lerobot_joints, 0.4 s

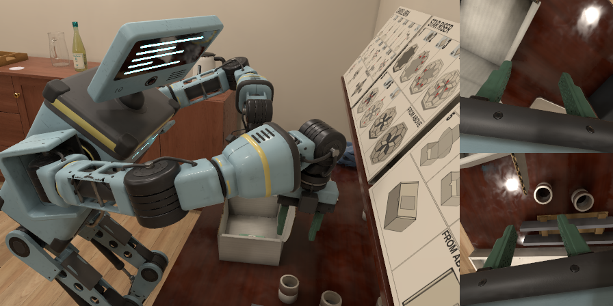R joints 140 27 -91 61 102 -107 -61, 626 -230 195, -10 -1 -99, 99 11 -10, 56. L joints 148 31 -105 107 -72 82 -83, 485 115 123, 0 0 -100, -42 91 0, 66. Torso joints 278. Base. Camera 609 -874 669, -18 88 -43, 98 22 4
{"right_j1.pos": 140.3, "right_j2.pos": 26.9, "right_j3.pos": -91.3, "right_j4.pos": 61.0, "right_j5.pos": 102.5, "right_j6.pos": -106.6, "right_j7.pos": -60.6, "right_grip.pos": 51, "left_j1.pos": 148.5, "left_j2.pos": 30.7, "left_j3.pos": -105.4, "left_j4.pos": 107.0, "left_j5.pos": -71.5, "left_j6.pos": 81.6, "left_j7.pos": -83.2, "left_grip.pos": 60, "t1.pos": 278.2, "forward.pos": 0.0, "left.pos": 0.0, "turn_left.pos": 0.0}

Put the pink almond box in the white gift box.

{"right_j1.pos": 140.6, "right_j2.pos": 26.9, "right_j3.pos": -91.2, "right_j4.pos": 60.9, "right_j5.pos": 102.5, "right_j6.pos": -106.8, "right_j7.pos": -60.6, "right_grip.pos": 51, "left_j1.pos": 151.1, "left_j2.pos": 38.0, "left_j3.pos": -108.3, "left_j4.pos": 107.7, "left_j5.pos": -70.9, "left_j6.pos": 82.7, "left_j7.pos": -73.0, "left_grip.pos": 60, "t1.pos": 276.9, "forward.pos": -0.1, "left.pos": 0.0, "turn_left.pos": 0.0}
